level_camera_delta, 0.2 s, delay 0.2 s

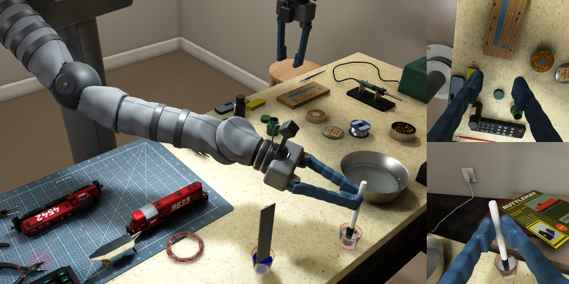R 260 524 558, 89 21 -41, -42 0 -91, 8. L 218 492 1091, 0 100 0, 66 0 -75, 43. Camera 648, 0 58 81, 100 0 0

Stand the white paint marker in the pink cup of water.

R500503500500500500498 L500500500500500500500
